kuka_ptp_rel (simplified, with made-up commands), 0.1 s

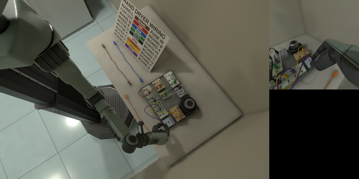R joints 56 8 101 47 -85 -8, 505 -268 972, 30 56 -77, 88 -47 -1, 0, tips 19 44 148, 22 68 150, 8 54 76, -14 51 68. Torso joints 750. Base. Camera 416 -348 2045, -5 28 -96, 99 -9 -8

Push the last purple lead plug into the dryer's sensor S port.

PTP_REL {A1 -1.15, A2 0.72, A3 -1.96, A4 0.89, A5 0.97, A6 -0.20}
